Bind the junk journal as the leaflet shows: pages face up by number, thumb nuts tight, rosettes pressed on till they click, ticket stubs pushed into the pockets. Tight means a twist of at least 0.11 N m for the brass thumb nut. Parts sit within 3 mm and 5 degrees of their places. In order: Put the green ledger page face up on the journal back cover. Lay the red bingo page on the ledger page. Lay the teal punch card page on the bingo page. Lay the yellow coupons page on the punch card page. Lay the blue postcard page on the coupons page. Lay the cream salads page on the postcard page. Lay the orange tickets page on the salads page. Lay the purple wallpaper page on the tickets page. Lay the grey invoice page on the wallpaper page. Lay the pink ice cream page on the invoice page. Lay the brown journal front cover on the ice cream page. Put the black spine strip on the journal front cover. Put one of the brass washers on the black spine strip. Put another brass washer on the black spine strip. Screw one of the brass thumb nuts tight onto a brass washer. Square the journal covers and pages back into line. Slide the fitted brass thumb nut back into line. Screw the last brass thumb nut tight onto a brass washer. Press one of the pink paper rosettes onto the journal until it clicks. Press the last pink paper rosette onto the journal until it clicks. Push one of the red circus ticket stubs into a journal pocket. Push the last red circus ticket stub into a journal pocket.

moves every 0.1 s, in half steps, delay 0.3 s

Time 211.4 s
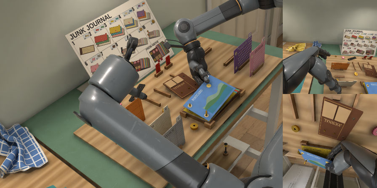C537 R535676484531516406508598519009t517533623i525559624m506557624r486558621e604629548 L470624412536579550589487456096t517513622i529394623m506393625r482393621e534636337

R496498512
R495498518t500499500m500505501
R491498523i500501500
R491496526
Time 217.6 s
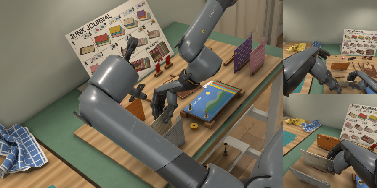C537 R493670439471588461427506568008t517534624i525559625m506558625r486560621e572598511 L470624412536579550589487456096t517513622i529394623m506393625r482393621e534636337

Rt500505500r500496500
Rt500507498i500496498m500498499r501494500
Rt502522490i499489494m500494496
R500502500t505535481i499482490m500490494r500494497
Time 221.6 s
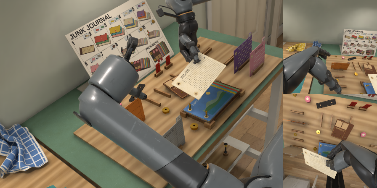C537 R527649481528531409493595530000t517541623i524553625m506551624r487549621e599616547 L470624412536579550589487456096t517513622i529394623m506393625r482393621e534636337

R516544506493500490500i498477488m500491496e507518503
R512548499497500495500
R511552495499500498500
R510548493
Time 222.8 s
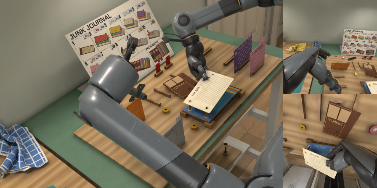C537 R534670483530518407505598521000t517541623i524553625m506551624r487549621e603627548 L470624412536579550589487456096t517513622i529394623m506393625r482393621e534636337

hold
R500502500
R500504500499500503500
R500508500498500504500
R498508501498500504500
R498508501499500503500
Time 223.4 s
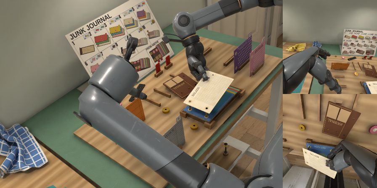C537 R534671483530519406505598521000t517541623i524553625m506551624r487549621e603627548 L470624412536579550589487456096t517513622i529394623m506393625r482393621e534636337

R500504500499500503500
hold
R500500500
hold
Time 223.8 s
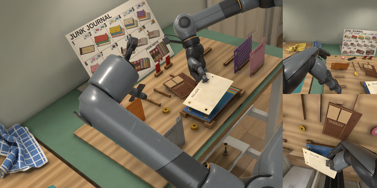C537 R534672483530518406502598520000t517541623i524553625m506551624r487549621e604628548 L470624412536579550589487456096t517513622i529394623m506393625r482393621e534636337

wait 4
R501502502
hold
R500504500
R500506500
R502508499
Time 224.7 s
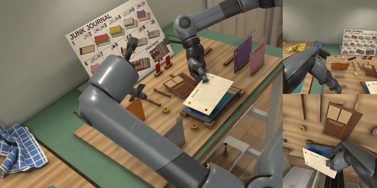C537 R534673483530518406502598520000t517541623i524553625m506551624r487549621e604629548 L470624412536579550589487456096t517513622i529394623m506393625r482393621e534636337

R502506499502500499500
R500506500
R500504500503500498500
hold
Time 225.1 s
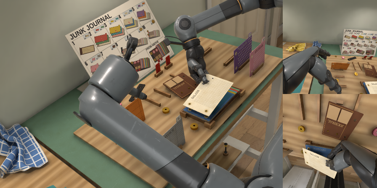C537 R534674483530519406502598520000t517541623i524553625m506551624r487549621e604629548 L470624412536579550589487456096t517513622i529394623m506393625r482393621e534636337

R500500500
hold
R500500500
hold
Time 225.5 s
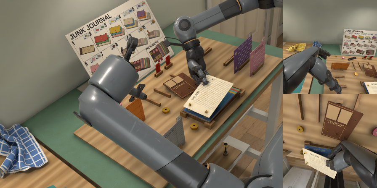C537 R534675483530520407503598522000t517541623i524553625m506551624r487549621e603629548 L470624412536579550589487456096t517513622i529394623m506393625r482393621e534636337

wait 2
Rt505528486i499482491m500494496r500495497
R500498500t501510497i500494498m500498499r500498499
Rt500499500i500501500m500501500r500501500
Rt500499500i500501500m500501500r500502500
Rt500499500i500501500m500502500r500503500
Rt500499500i500502500m500502500r500503500
Rt500498499i500503499m500503500r500503500
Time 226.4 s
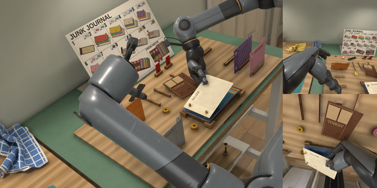C537 R534675483530520407503598522000t517538623i524554625m506552624r487549621e603629548 L470624412536579550589487456096t517513622i529394623m506393625r482393621e534636337

Rt500498499
Rt500499500i500501500
Ri500501500m500502500r500501500
Rt500498500i500502500m500503500r499506500
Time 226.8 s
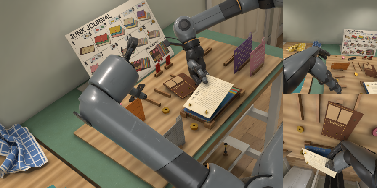C537 R534675483530520407503598522002t517537623i524557625m506555624r487553621e603629548 L470624412536579550589487456096t517513622i529394623m506393625r482393621e534636337

R499498503t500498500m500503500
R499496506t500498500i500502500m500503500r499506500
R497496509
R494494516
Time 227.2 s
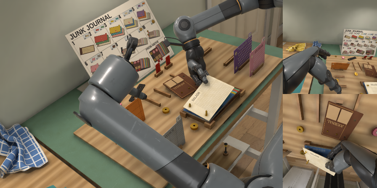C537 R534675483530520407503598522006t517535623i525559624m506558624r487557621e603629548 L470624412536579550589487456096t517513622i529394623m506393625r482393621e534636337

R491494523
R491494526
R491494526
R493492525
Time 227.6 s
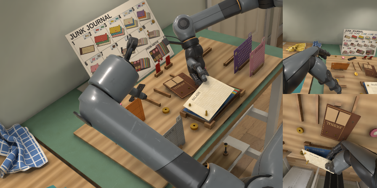C537 R533674486530520407503598522009t517534623i525560624m506560624r486561621e603628548 L470624412536579550589487456096t517513622i529394623m506393625r482393621e534636337

R493492525
R493494525
R493494525
R491494523
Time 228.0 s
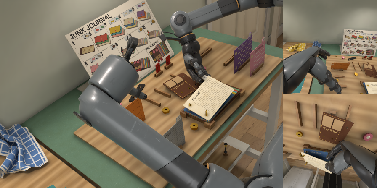C537 R531672491530520407503598522009t517534623i525560624m506560624r486561621e603627547 L470624412536579550589487456096t517513622i529394623m506393625r482393621e534636337

R494496516
R497498509
hold
hold
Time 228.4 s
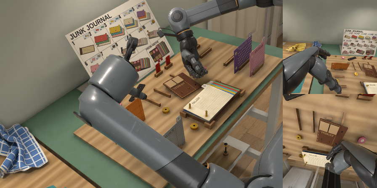C537 R529671497530520407503598522009t517534623i525560624m506560624r486561621e602627547 L470624412536579550589487456096t517513622i529394623m506393625r482393621e534636337

hold
R500494500501500502500t500499500i500501500m500501500
R500486500502498503500t500497500i500502500m500502500r500501500
R498472501506498508500
R498460501508498512500t500496500i500503500m500503500r500503500
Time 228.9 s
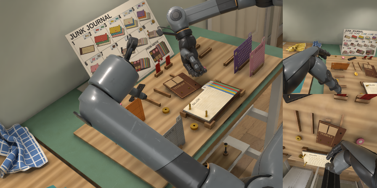C537 R529671497530520407503598522009t517534623i525560624m506560624r486561621e602627547 L470624412536579550589487456096t517513622i529394623m506393625r482393621e534636337

R496450501512498514500
R492444498514498517500t500497500i500503500m500503500r500504500
R484446491516498520500
R474456484519496524500t500498500i500502500m500502500e496460498
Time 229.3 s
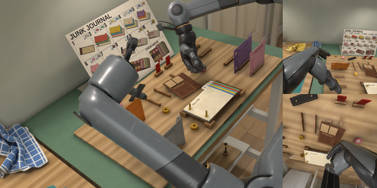C537 R528664498530526408497596526016t517530623i525563624m506563624r486563621e603622548 L470624412536579550589487456096t517513622i529394623m506393625r482393621e534636337

R464472476518496526500r500501500
R454482468518498526500i500502500m500502500r500501500
R449490465521498527500
R448496463522496529500t500498500r500501500
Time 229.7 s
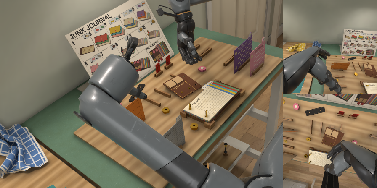C537 R524655495526542413480590538021t517528623i525565624m506565624r486566621e602614548 L471624412536579550589487456096t517513622i529394623m506393625r482393621e534637337

R450498462522496529500i500501500r500501500
R450498462522498529500i500501500m500501500r500502500
R447498461522498529500r500501500
R447498461522496529500t500499500i500501500m500501500r500501500
